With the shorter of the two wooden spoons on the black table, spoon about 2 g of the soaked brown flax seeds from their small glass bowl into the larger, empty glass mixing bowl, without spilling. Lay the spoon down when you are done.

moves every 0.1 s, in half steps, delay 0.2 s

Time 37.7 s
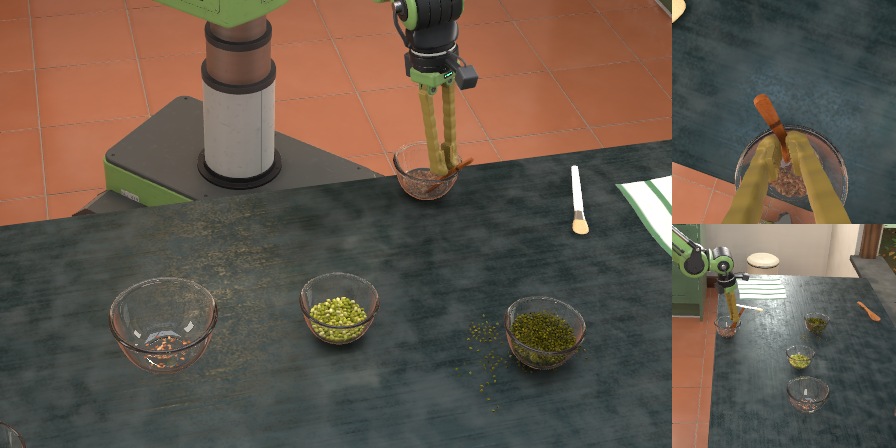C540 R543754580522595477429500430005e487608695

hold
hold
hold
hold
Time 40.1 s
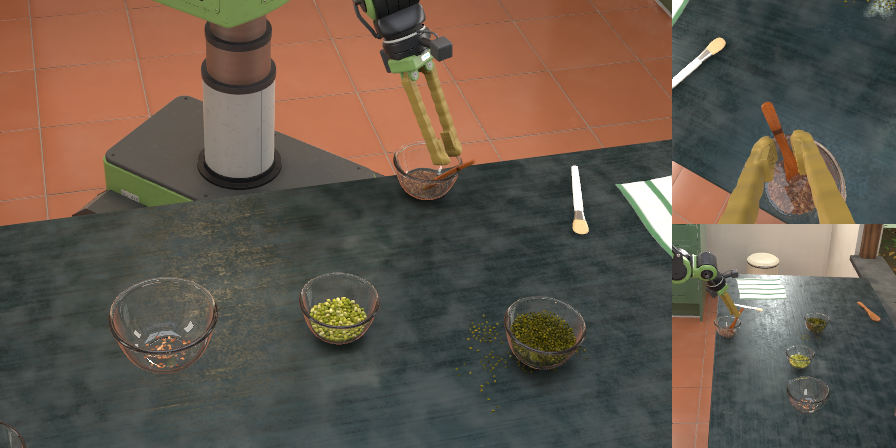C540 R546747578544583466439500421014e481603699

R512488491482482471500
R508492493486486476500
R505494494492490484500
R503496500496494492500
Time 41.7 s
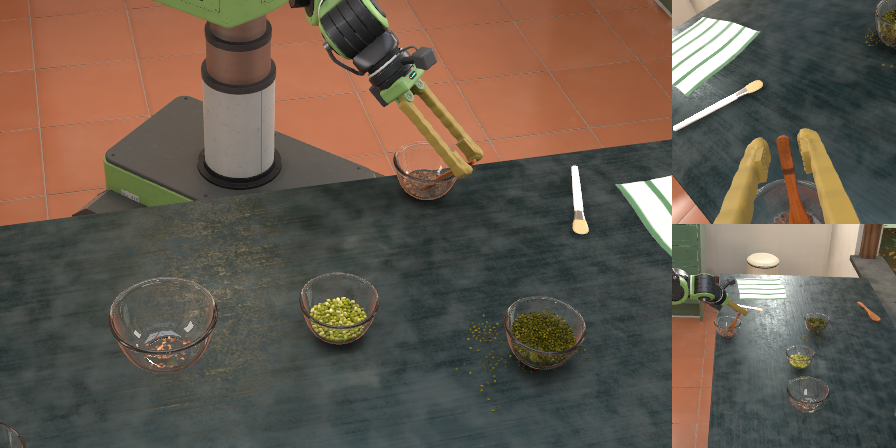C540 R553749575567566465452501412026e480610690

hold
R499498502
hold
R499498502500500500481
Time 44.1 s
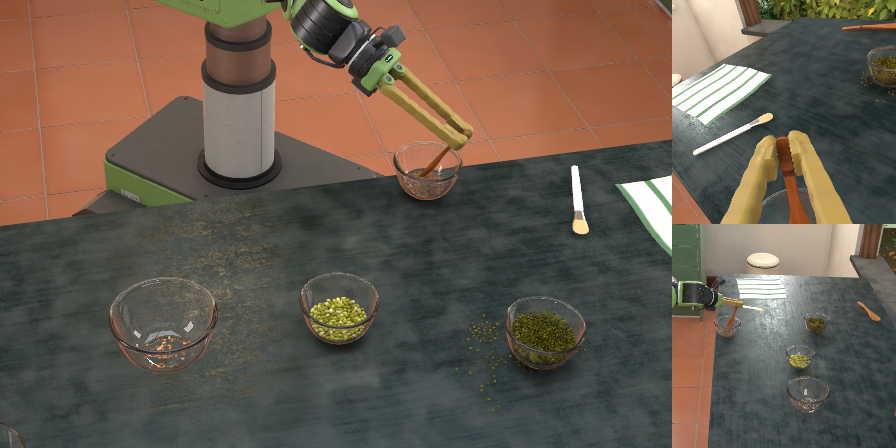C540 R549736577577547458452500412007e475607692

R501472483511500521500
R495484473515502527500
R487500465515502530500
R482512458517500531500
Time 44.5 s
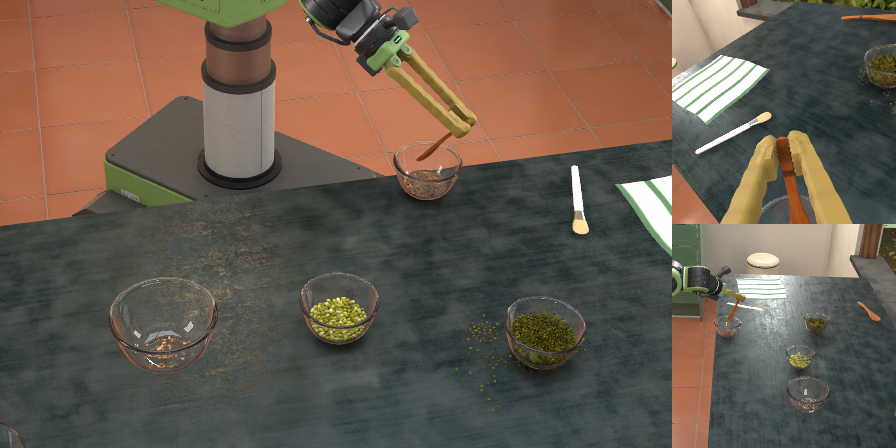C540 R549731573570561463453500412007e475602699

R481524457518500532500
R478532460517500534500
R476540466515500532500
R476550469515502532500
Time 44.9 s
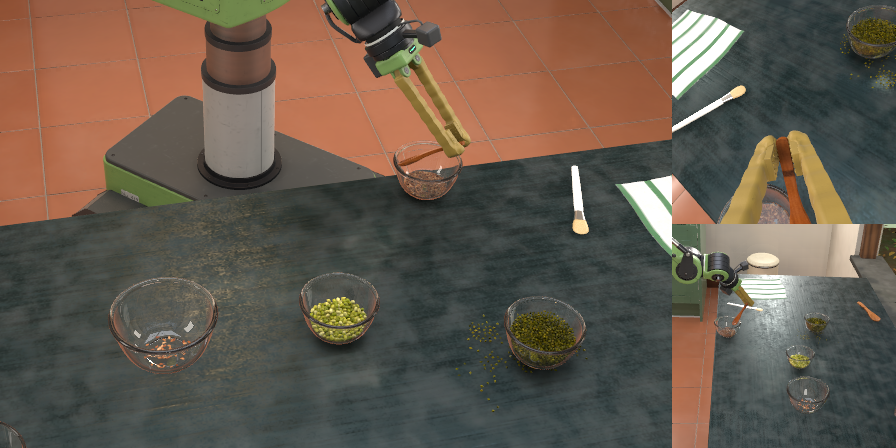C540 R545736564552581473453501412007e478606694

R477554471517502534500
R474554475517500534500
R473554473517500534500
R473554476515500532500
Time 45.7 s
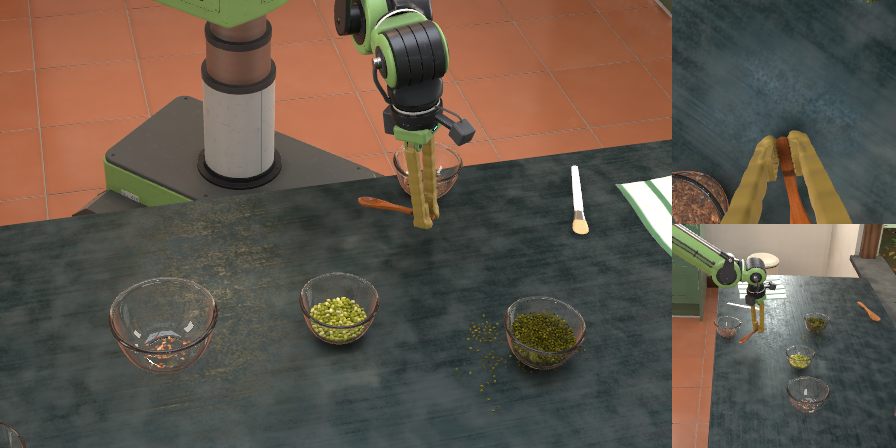C540 R535760553511599495452501412007e488627674

R497522500504500508500
R497520500502500507500
R499516502502500504500
R499508502502500504500
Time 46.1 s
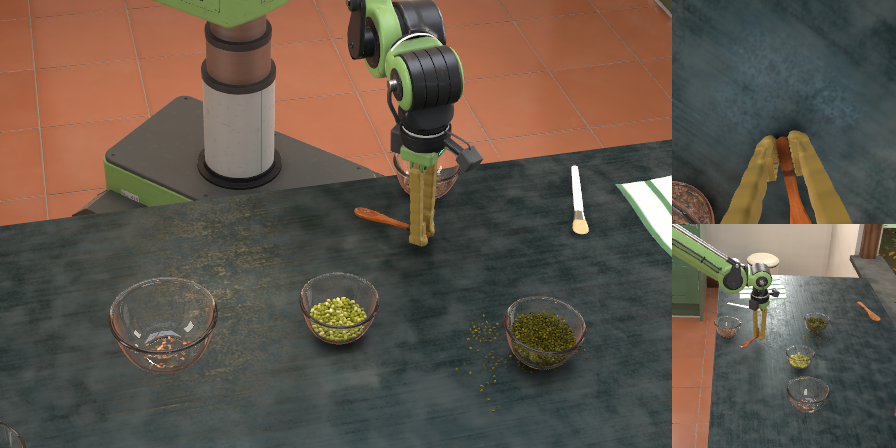C540 R535766553504600498452500412007e491632670

R497502500
hold
hold
hold
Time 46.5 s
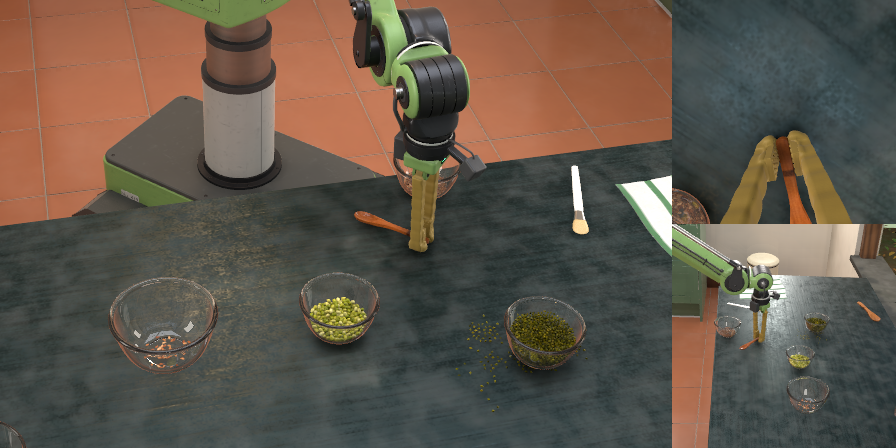C540 R535767553502600499452500412007e492633670

R500498500500500500517
hold
hold
hold
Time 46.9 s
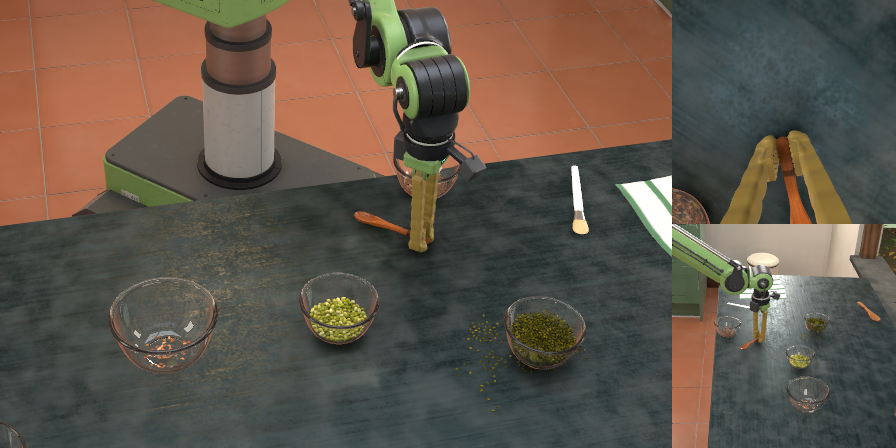C540 R535767553502600499452500412009e492634670

hold
hold
hold
R497496500
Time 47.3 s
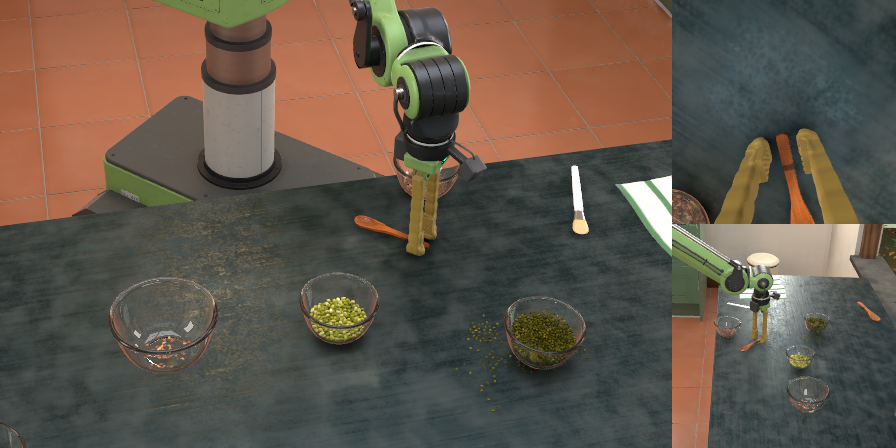C540 R535767553502600499452500412024e492634670

R496494502
R491492505
R484492508
R475494513502500501500
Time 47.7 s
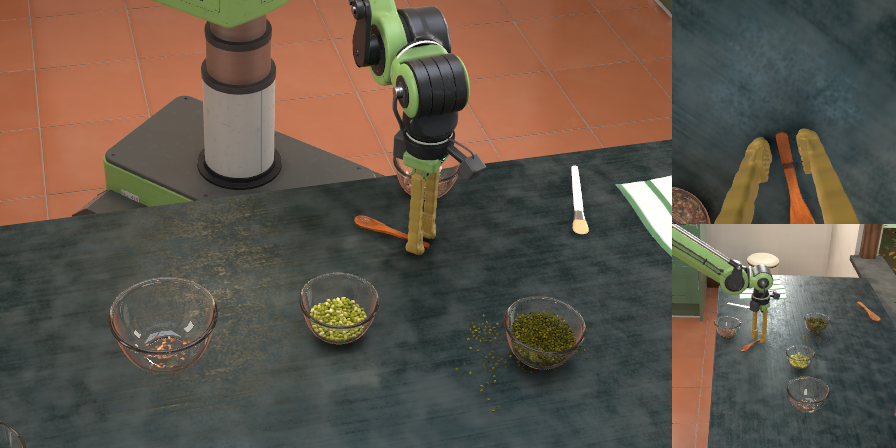C540 R534766553502600499452500412024e491633670

R469496517
R472496513500500503500
R480496510
R491498505502500501500
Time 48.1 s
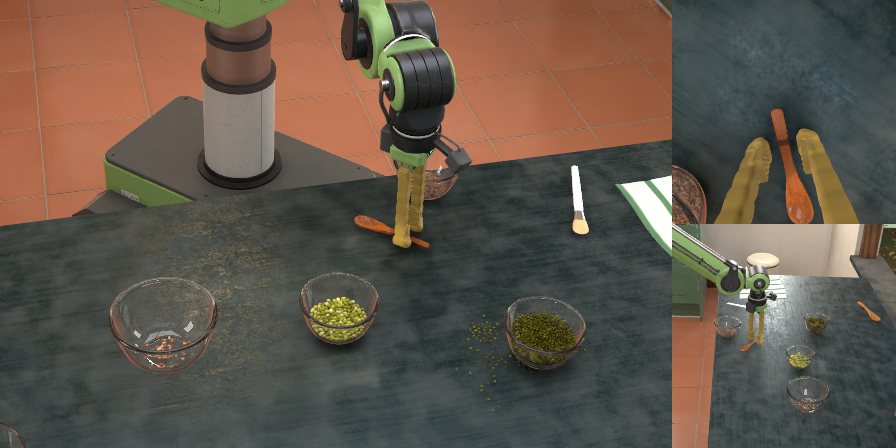C540 R529766556501600499452500412024e489630672

hold
R499498502
hold
hold
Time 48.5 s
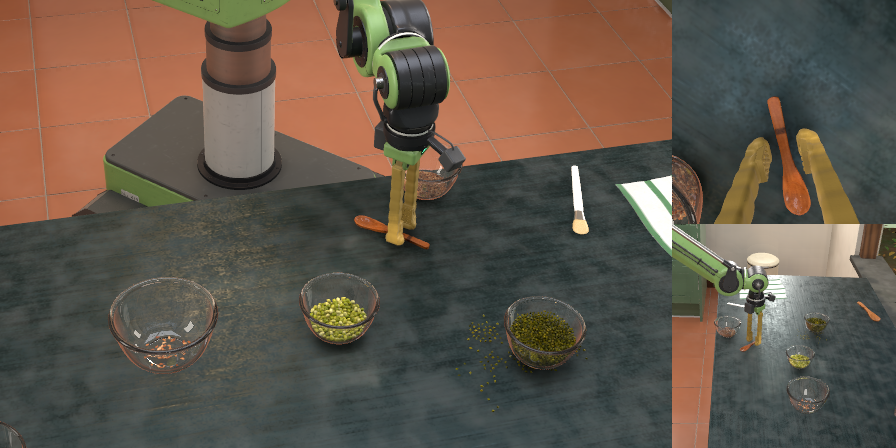C540 R528766557501600500452500412024e489629672

hold
R497500500500498500500
R493504502
R493506502500498500500
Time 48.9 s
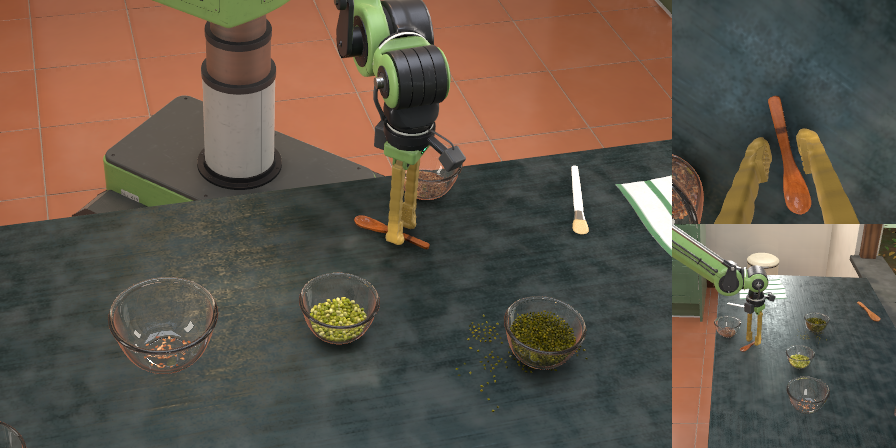C540 R528766557501600500452500412024e489629672

R496506502
R499506502
R499506502
R499498502
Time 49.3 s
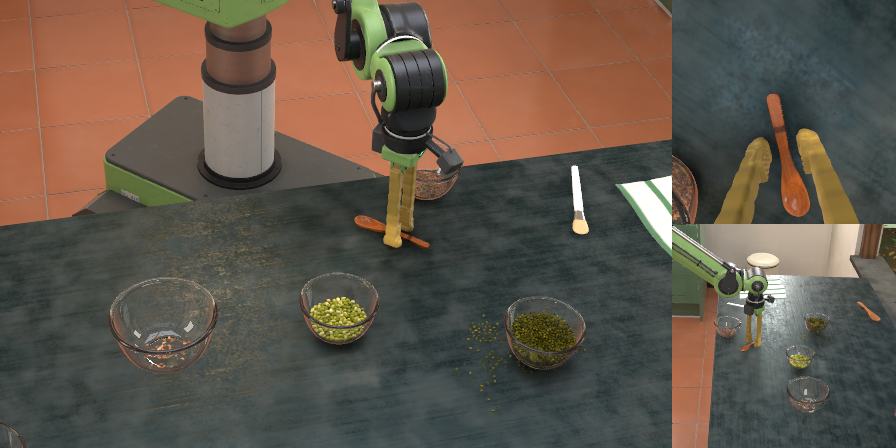C540 R527767557500600500453500412025e488630671

hold
hold
hold
hold
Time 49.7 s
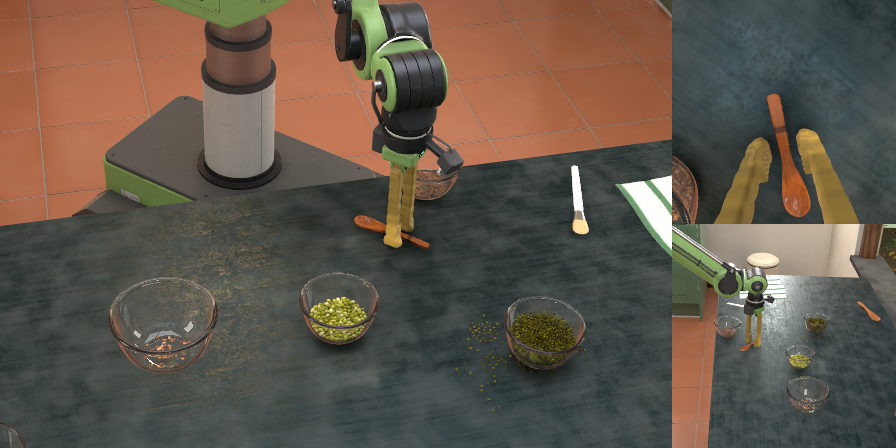C540 R527767557500600500453500412024e488630671

hold
R497498500500500500483
R498498499
R500498497500498500500
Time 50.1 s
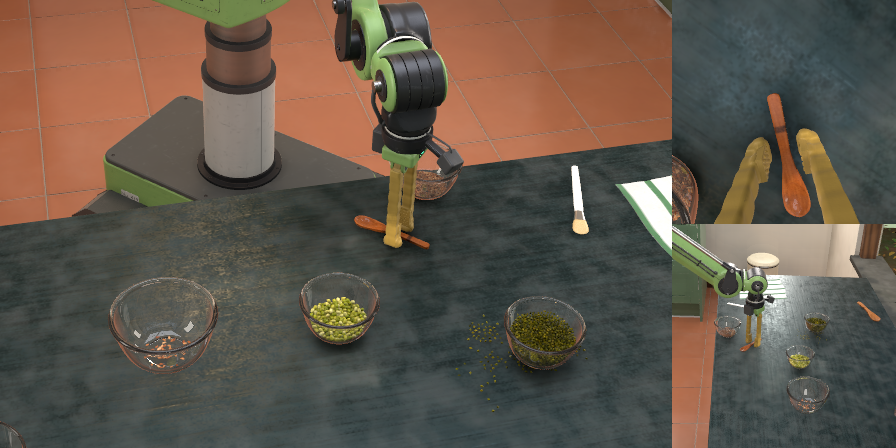C540 R527767557500600500453500412024e488630671

hold
R499498502
hold
hold
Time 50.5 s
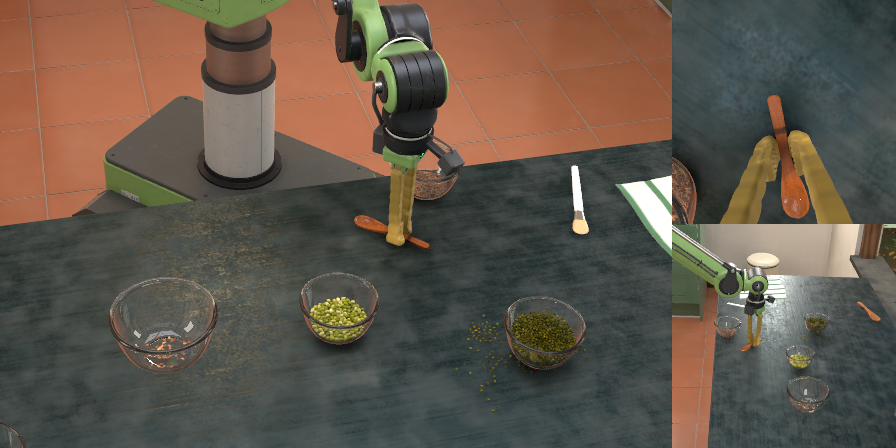C540 R527767557500600500454500411009e489630671

R499498502500500500497
hold
hold
R498488499
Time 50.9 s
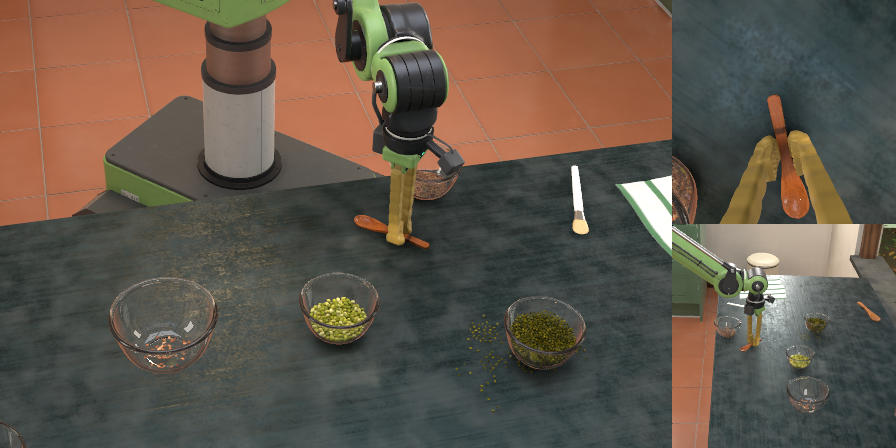C540 R527767557500600500454500411008e489630671

R498474499
R499454502498500499500
R502436504497500495500
R507428511493500487500
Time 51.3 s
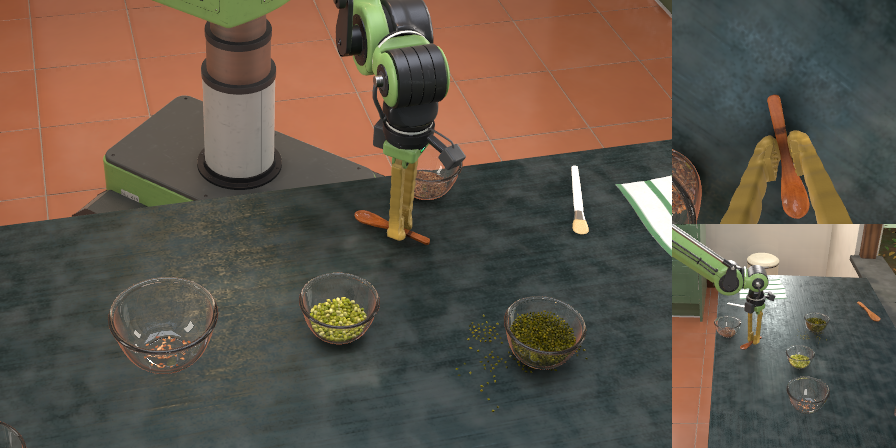C540 R527762557500600500454500411008e488627673

R512426514489502479500
R515432520485502473500
R517444521483502469500
R517458521485502468500
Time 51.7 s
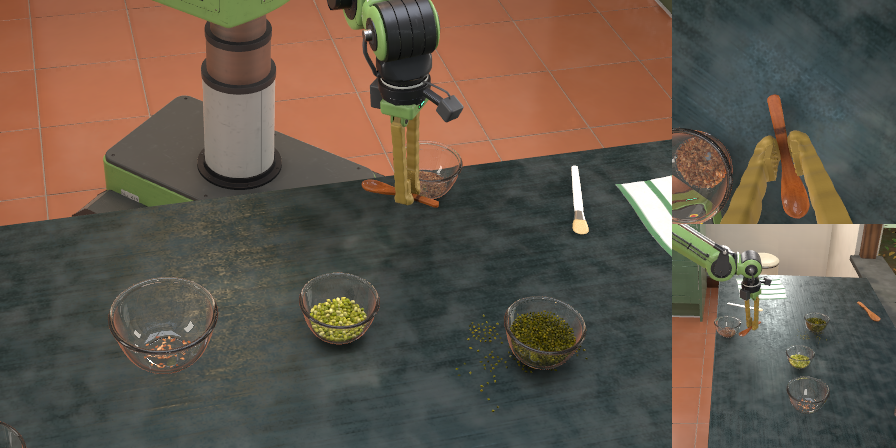C540 R531746560517598490453499412008e483616683

R514466521485500470500
R511478519489500476500
R505484514492500484500
hold
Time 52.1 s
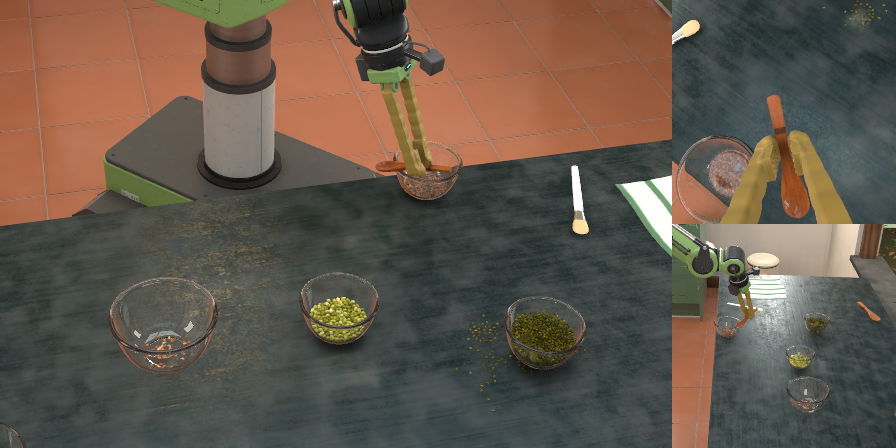C540 R534740564534592481453500412008e478607692

R499496502500500497500
R500498500
hold
hold
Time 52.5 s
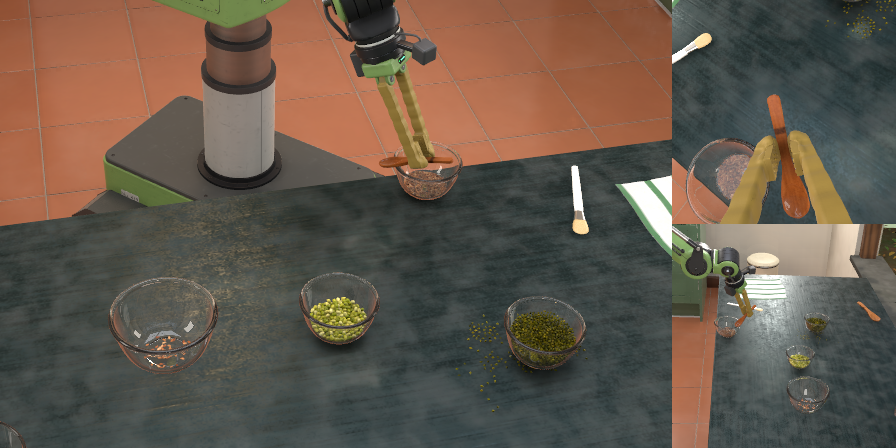C540 R534739565537591480452500412008e477606693

hold
R520496523493500487500
R542496543485500473500
R551494558482500468500
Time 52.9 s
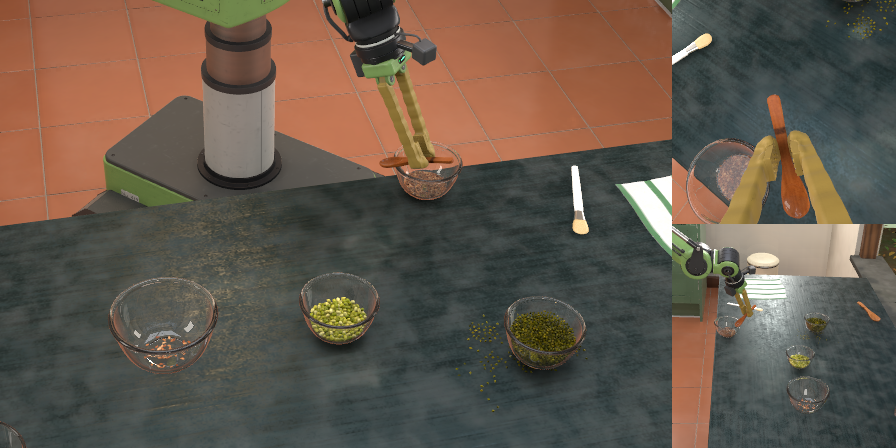C540 R536739566541589478452500412008e477606694

R551500555482500465500
R538514545483500464500
R521530529483500464500
R510534513481498462500
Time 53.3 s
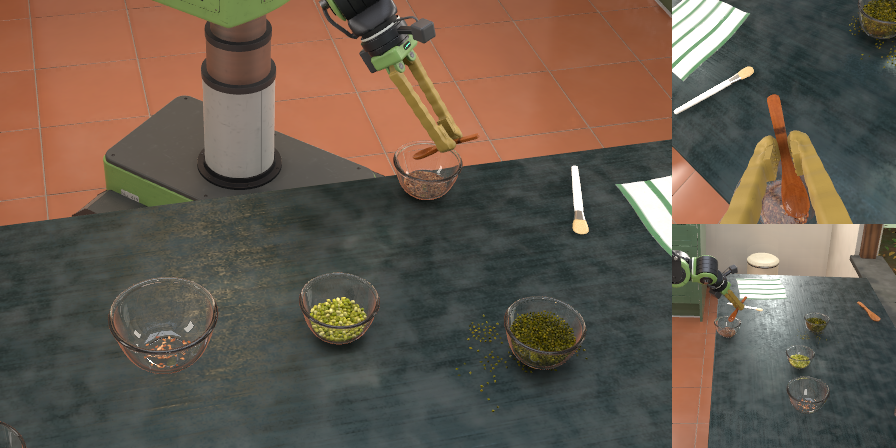C540 R547740578561572466452499412008e477603698

R505524507483498464500
R502520501483498466500
R500518500485500470500
R497518500491500483500
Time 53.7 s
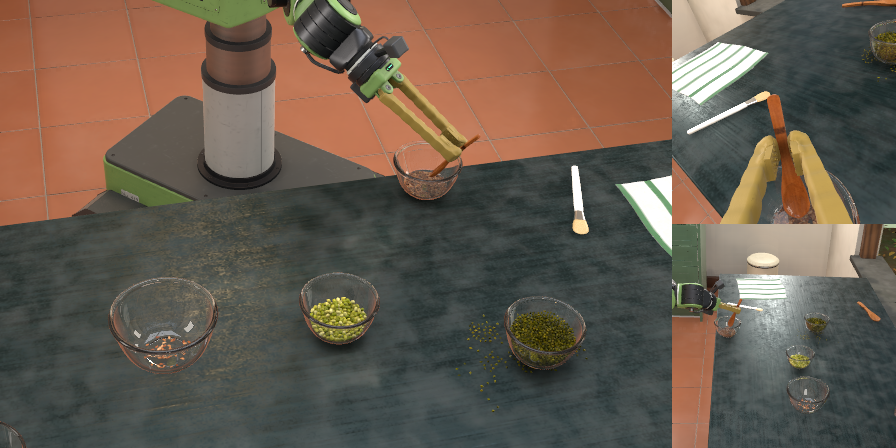C540 R549747579577548458452499412008e477611687

R496516502498498496500
R495512503505498507500
R492508504509500515500
R493506505511500519500
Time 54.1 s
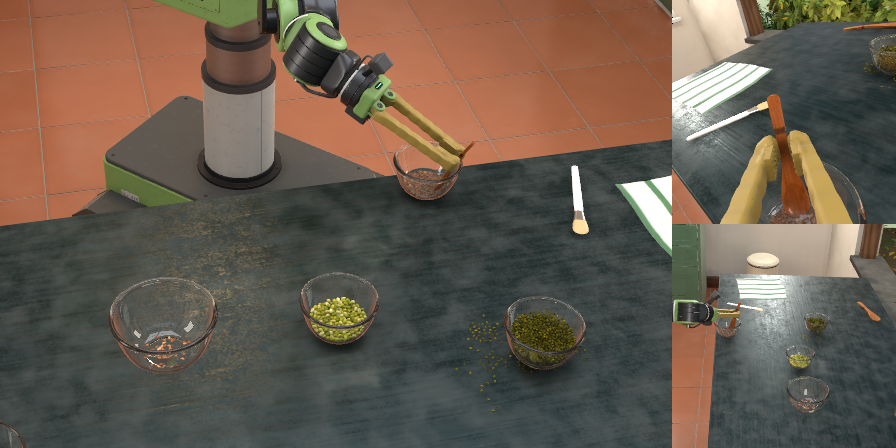C540 R548751579579544457452500412008e477616681

R492506504510500520500
R493508502511500521500
R492506504511500521500
R492506504511500521500
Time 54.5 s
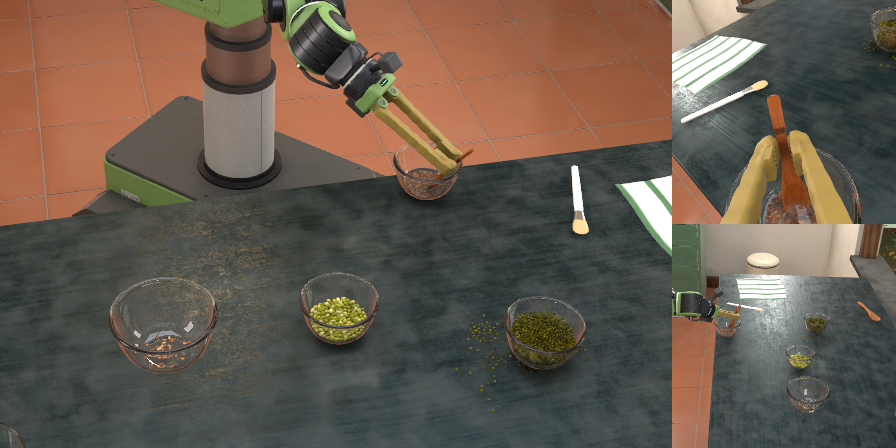C540 R547753580571558461452500412008e477612686

R491506505510500520500
R491506505510500520500
R492506504510500520500
R496504502511500521500
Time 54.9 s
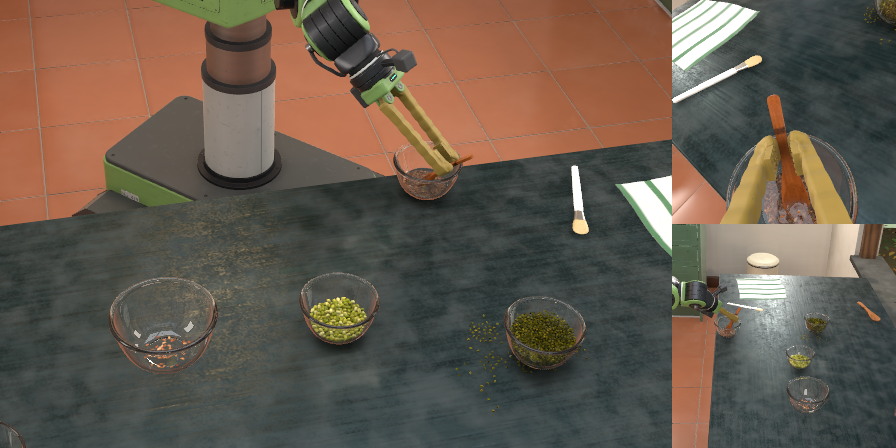C540 R545754581563570466453500412008e479609690

R496502502513500523500
R496498502513500523500
R498494503513502523500
R498494503513502525500
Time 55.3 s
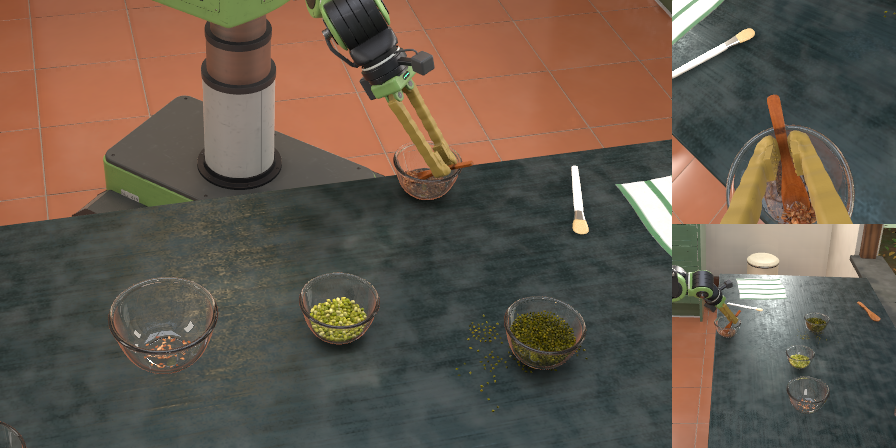C540 R545755581548584474453500412008e481607693

R499494502515500530500
R498494499517500531500
R500492500515500532500
R503488500517500534500
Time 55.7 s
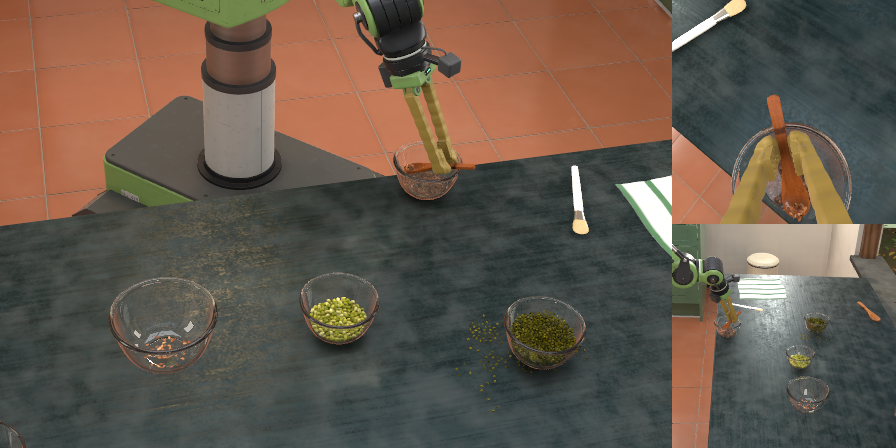C540 R545754581531593483452500412008e485607694

R503484500518500532500
R501482498515500530500
R503478500513500525500
R503484500508500516500
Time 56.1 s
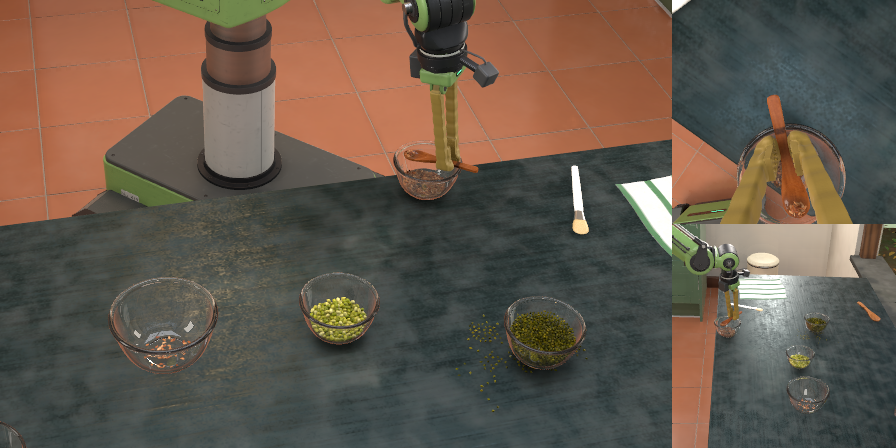C540 R545751581508600496452500412008e491611692

hold
hold
R497496498
R492492491
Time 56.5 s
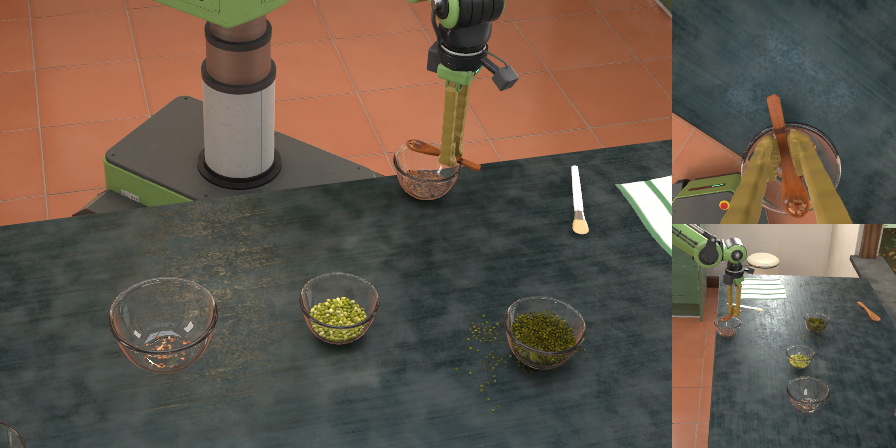C540 R546750581501600499452500412008e493612691

R482486484500502500500
R466482466500504500500
R449480445500506500500
R434482425500508497500
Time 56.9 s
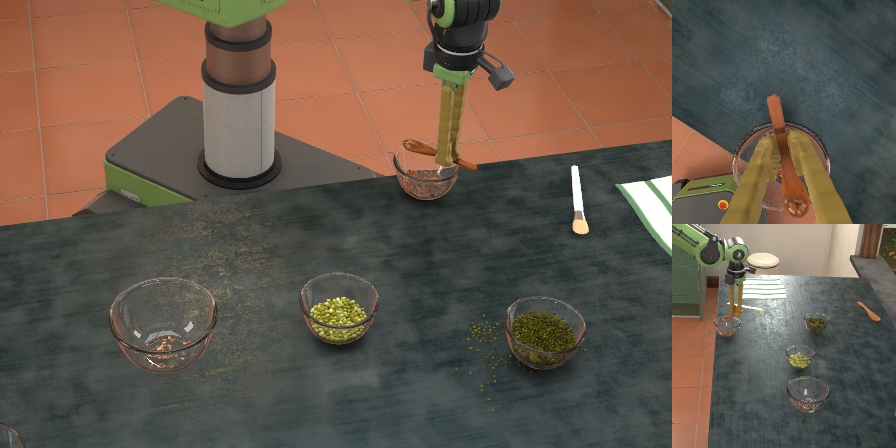C540 R541747575501600499450500413008e491613690

R424484415498510496500
R420488411495510496500
R419490409495510496500
R416492406495510496500
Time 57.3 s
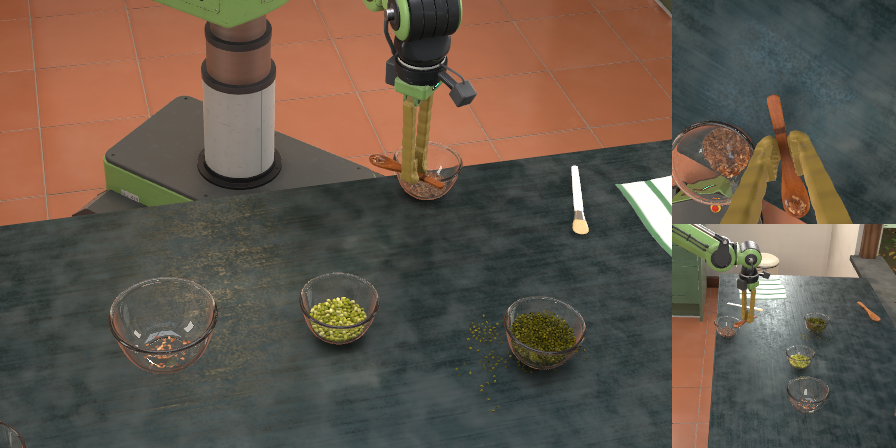C540 R524744556503600498444500417008e485618682

R416494406494510495500
R415492408494512495500
R415492408494512495500
R419492409494510495500
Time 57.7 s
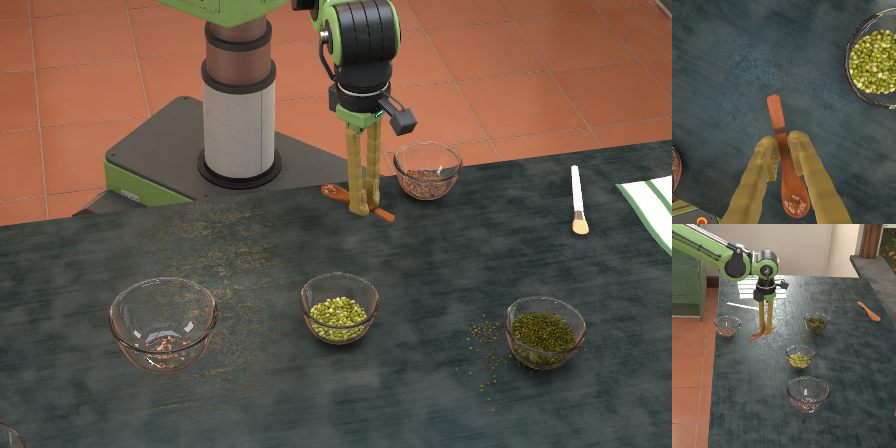C540 R506743536507600495437501422008e477627671

R418492407494510495500
R418492410492510494500
R418490413491510493500
R420490417487510490500
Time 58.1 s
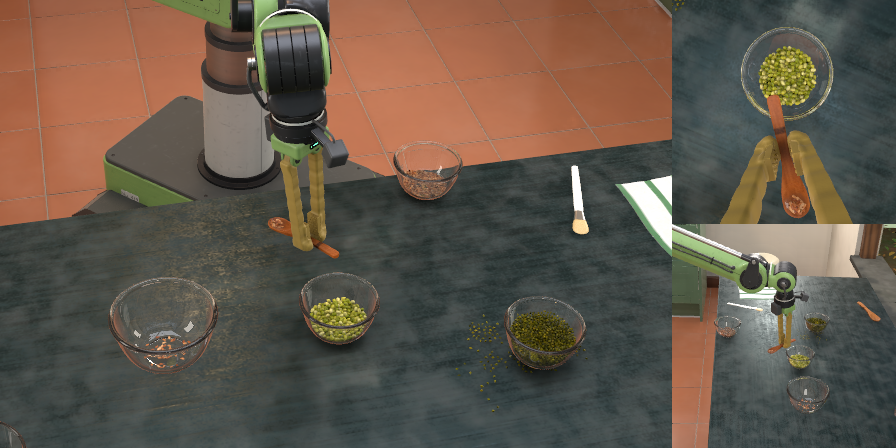C540 R490741518510599492432501426008e468639660

R426490419484510488500
R426488422483510486500
R427488425483510486500
R432488431483510486500
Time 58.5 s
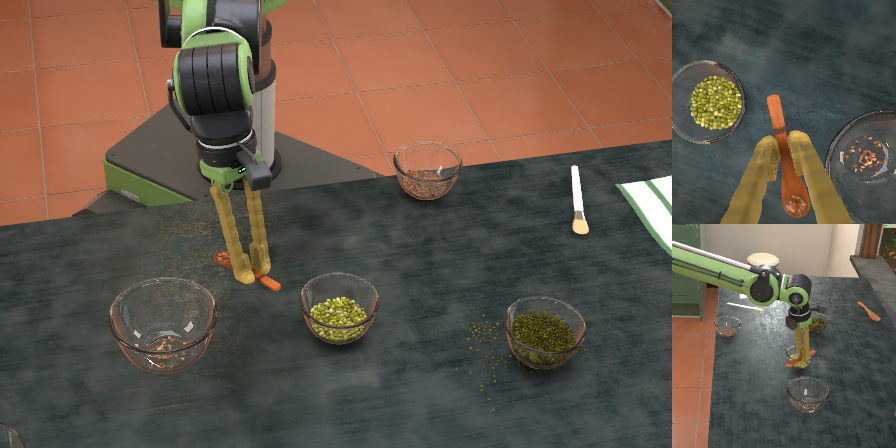C540 R471739498519596480427500432008e459653653

R440490437483508486500
R455494454487506490500
R471496472492504494500
R489496489494502498500
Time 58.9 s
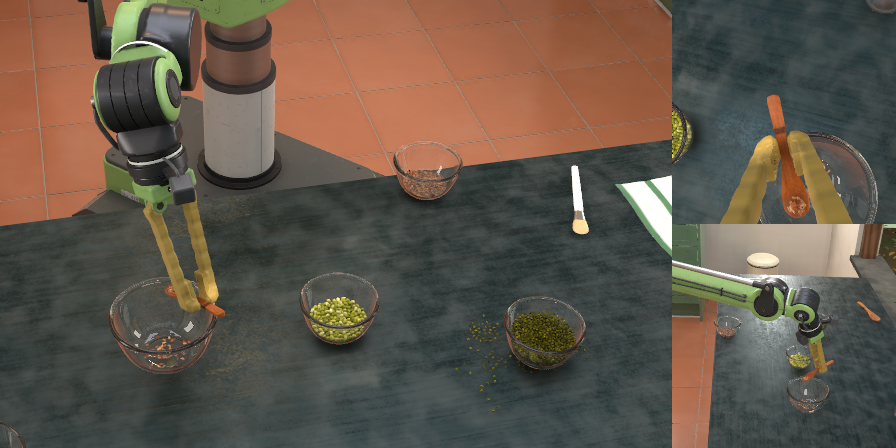C540 R459737486525592471423501436008e451666647

R497498498
hold
hold
hold
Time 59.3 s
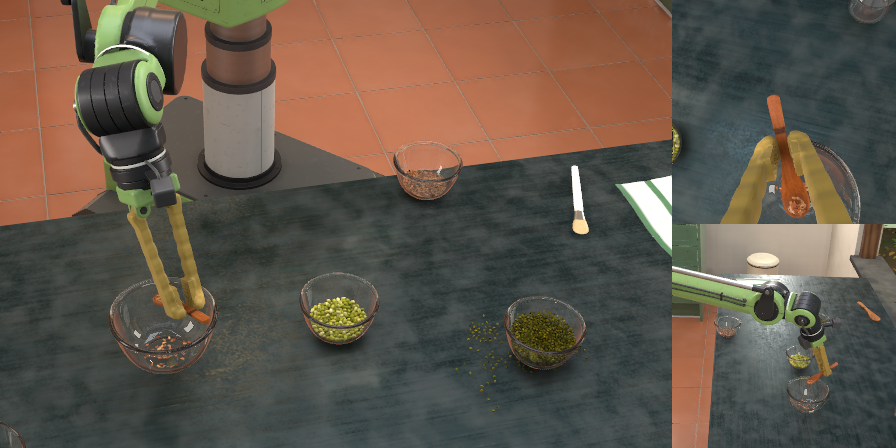C540 R458737485525592469423500436008e450667647

hold
hold
hold
hold
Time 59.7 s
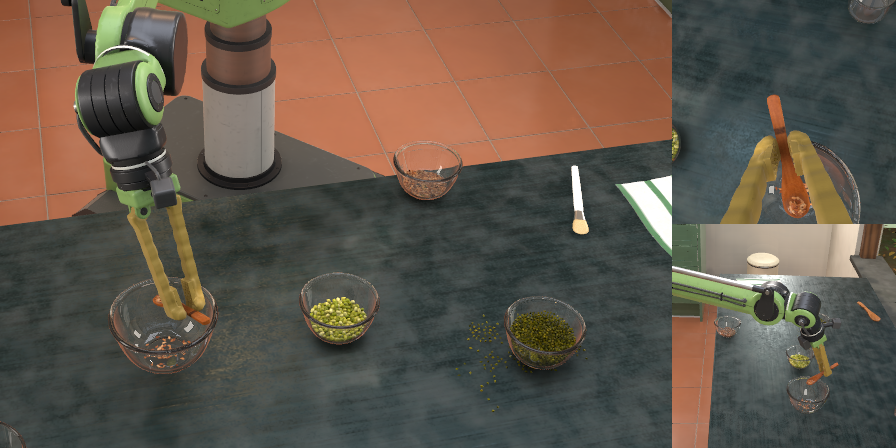C540 R459737485525592469423500436008e450667647

R499498502498500499500
R497504500494500495500
R498512499490500490500
R497524498482500484500
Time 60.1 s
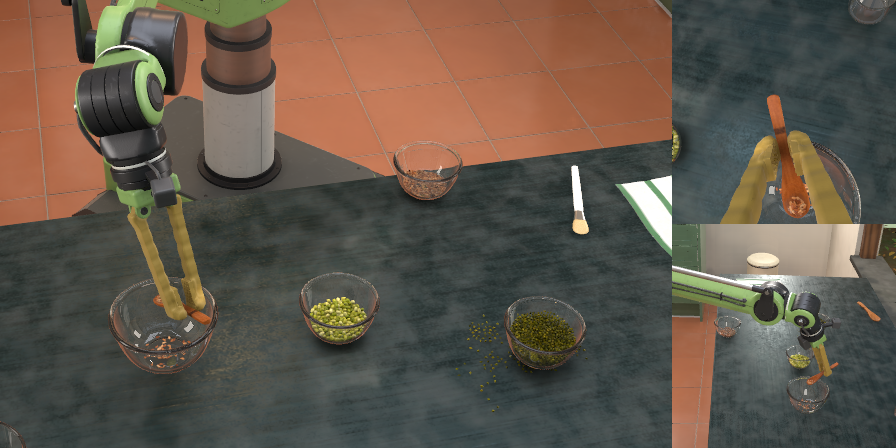C540 R459738485527590466423500436008e449665648

R497528500474500477500
R495522503470500474500
R493514505470500474500
R491506508470500474500
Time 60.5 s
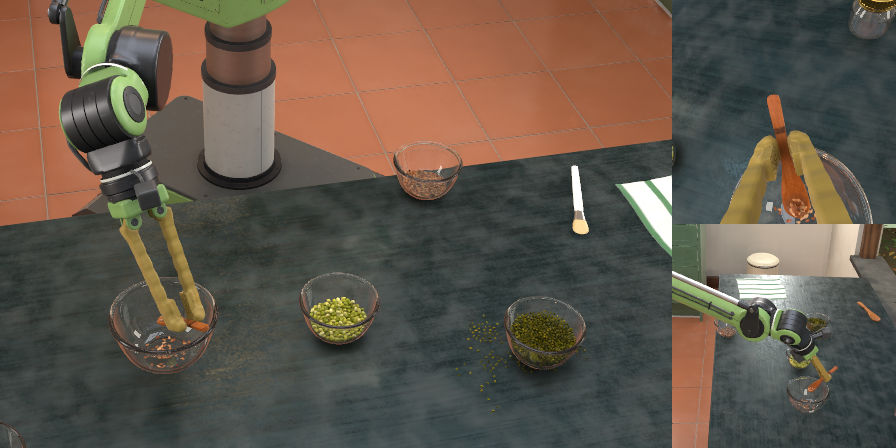C540 R459743485539578452423500437008e445655652

R490500510471498475500
R489500511471500475500
R487502513473500476500
R491500511478498480500
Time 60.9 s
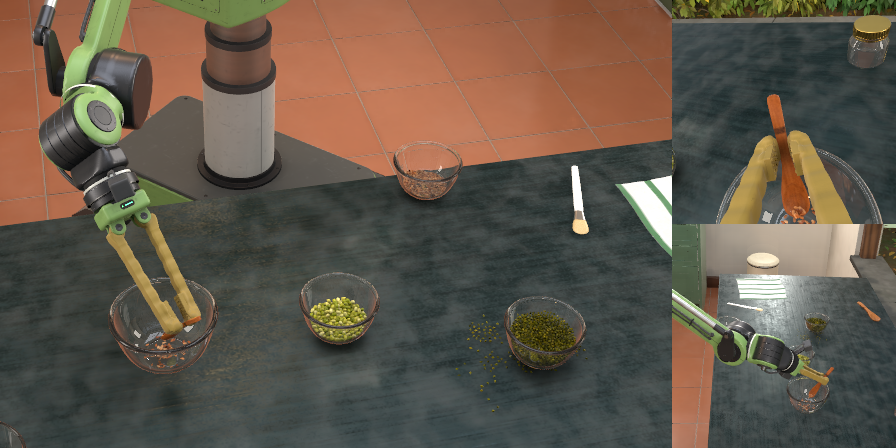C540 R456745487553553434422500437008e440650655

R493500505484498488500
R496500505492500494500
R498498503
R498492499505500504500
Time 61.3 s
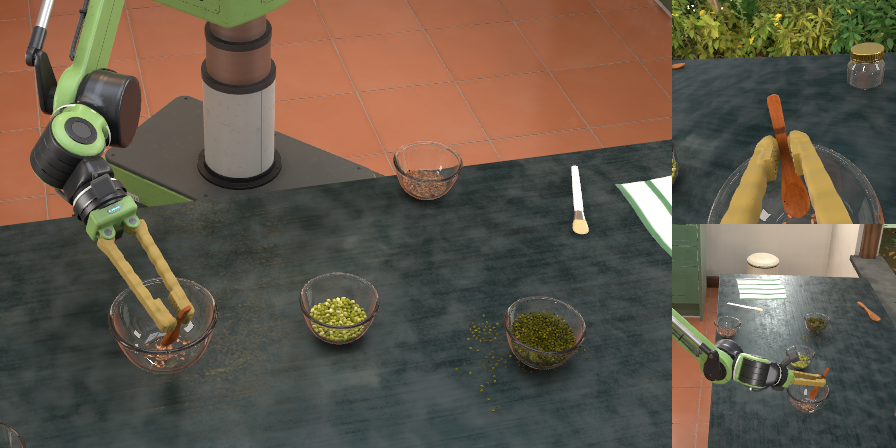C540 R456745488557542430423500437008e438651655

R502484497511498509500
R505472497517498514500
R504464495524500519500
R505456497527502524500
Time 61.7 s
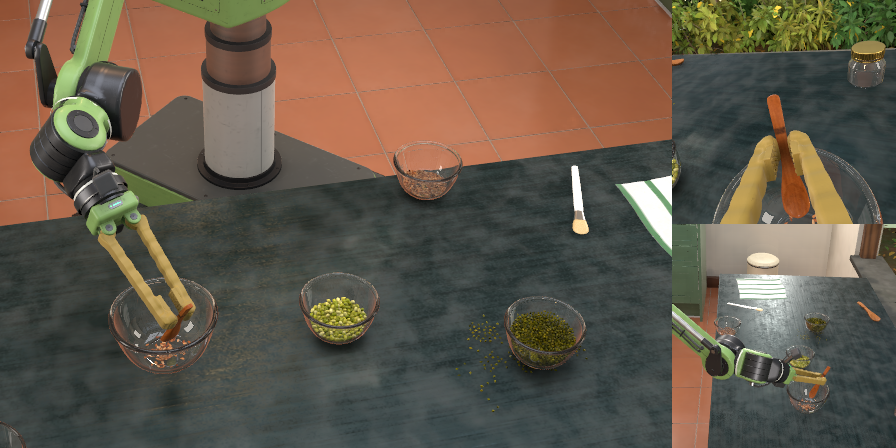C540 R456741487554553435423500436008e439649656

R508460499527502524500
R523468516522504520500
R536478536519510515500
R557488557514514511500
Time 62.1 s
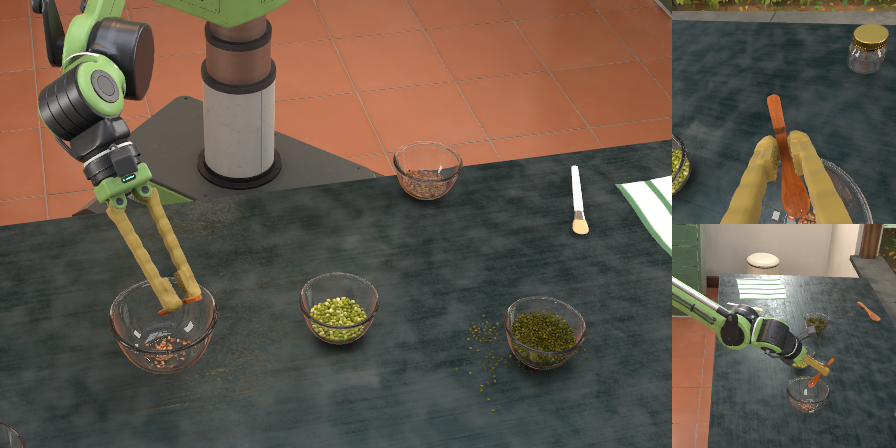C540 R459734488544571445422500437008e444644658

R570498573509516507500
R579500585508518506500
R579502587508520506500
R576504585509518505500
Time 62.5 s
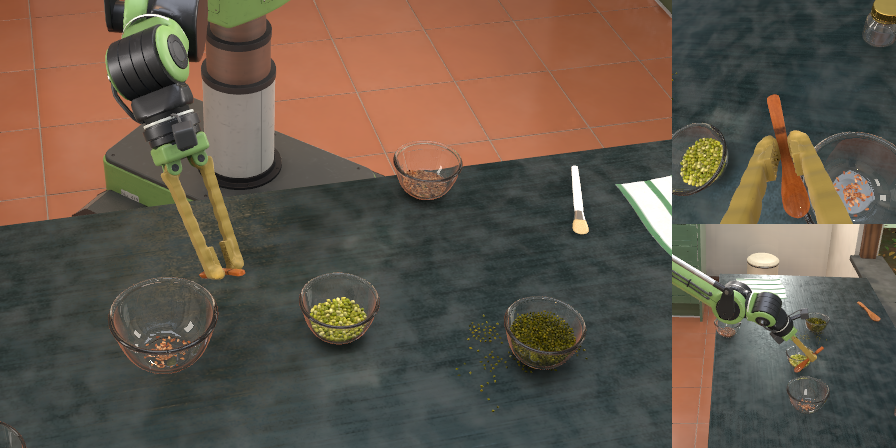C540 R474733503533578447415500447008e455628668

R577504586510518503500
R576504588510518503500
R577504586509518505500
R575502586509518505500
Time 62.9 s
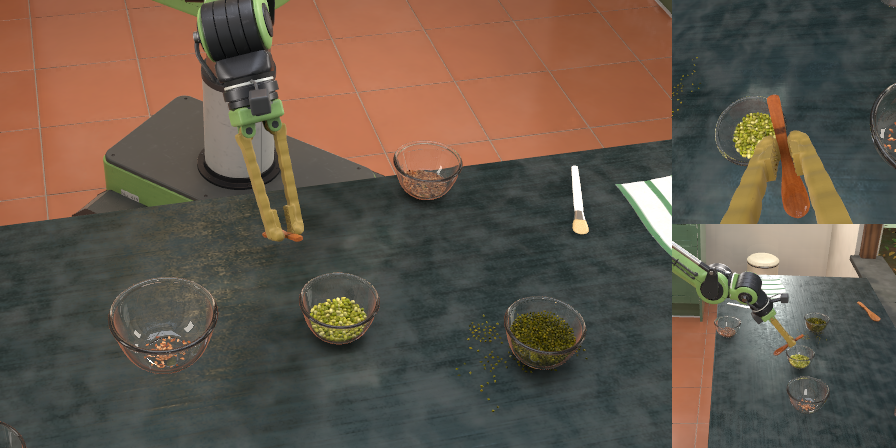C540 R492734522523582447408500460008e465615680

R578502589510518503500
R576504588509518502500
R576504588509518502500
R575502589512518501500
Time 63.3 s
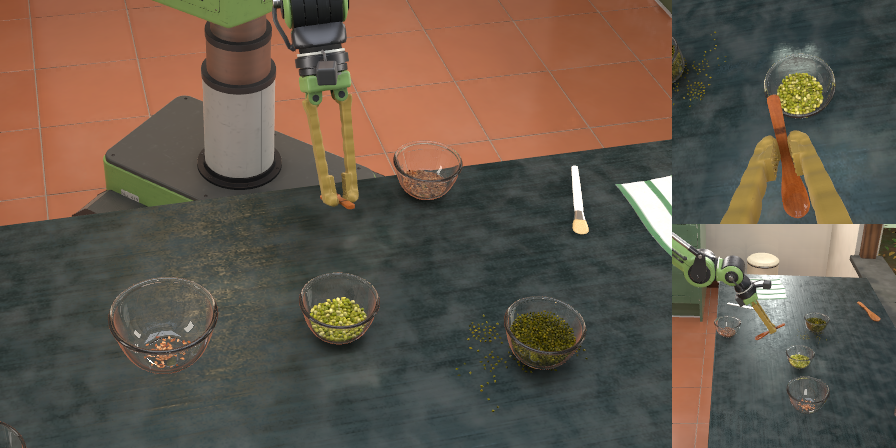C540 R509735540514585449404499473008e474607691

R572504587512516501500
R571510584509516502500
R570514583509516502500
R560522573508516499500
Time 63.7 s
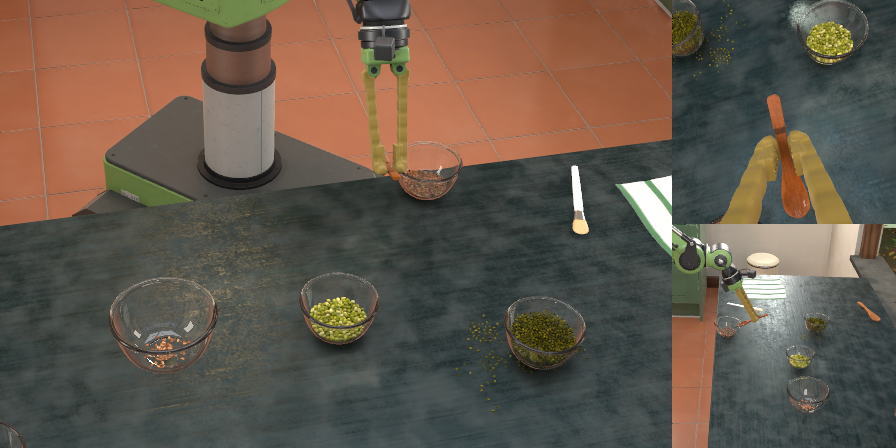C540 R528737562505588454401499488008e481602700

R552530564508514499500
R534524544506508499500
R522516527503504500500
R507506513503502500500
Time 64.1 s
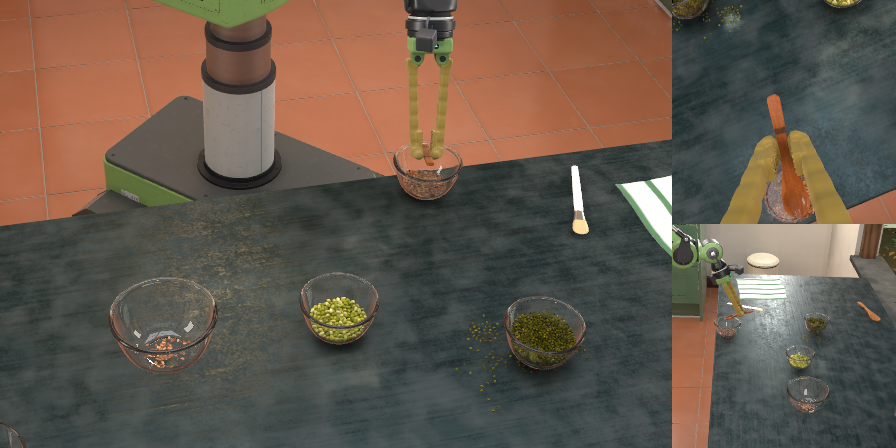C540 R537743573501590457400500496008e487602704

R502500504
R497498500
hold
R498498499498500499500
